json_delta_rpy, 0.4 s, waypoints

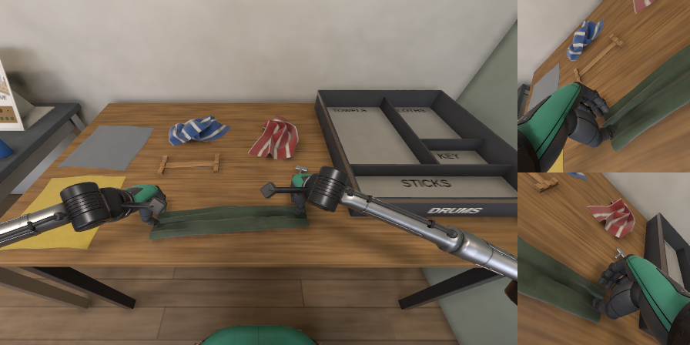R 439 -106 53, -2 0 -100, 100 0 -2, 24, tips 15 28 124, 21 66 125, 4 67 125, -13 67 122, -27 68 109. L 407 267 50, -2 0 -100, -100 0 2, 24, tips 15 -28 124, 21 -66 125, 4 -66 125, -12 -67 122, -27 -69 110. Base. Head 0 43. Camera 119 0 536, 67 0 -74, 0 -100 0

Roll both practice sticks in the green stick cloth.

{"right": {"position": {"x": 1.5, "y": -2.7, "z": -0.8}, "rotation": {"roll": 0.5, "pitch": -1.3, "yaw": 0.0}, "thumb": {"thumb_x": 0.1, "thumb_y": 0.2, "thumb_z": 0.0}, "index": {"index_x": 0.0, "index_y": 0.2, "index_z": 0.0}, "middle": {"middle_x": 0.1, "middle_y": -0.7, "middle_z": 0.0}, "ring": {"ring_x": 0.0, "ring_y": -0.6, "ring_z": -0.2}, "little": {"little_x": -0.1, "little_y": 0.0, "little_z": 0.0}}, "left": {"position": {"x": 0.4, "y": 2.3, "z": -1.6}, "rotation": {"roll": 0.0, "pitch": -1.1, "yaw": -0.2}, "grip": 0.24, "thumb": {"thumb_x": 0.1, "thumb_y": -0.6, "thumb_z": 0.0}, "middle": {"middle_x": 0.0, "middle_y": 0.7, "middle_z": 0.0}, "ring": {"ring_x": 0.0, "ring_y": 0.3, "ring_z": 0.0}, "little": {"little_x": -0.1, "little_y": -0.1, "little_z": 0.0}}}
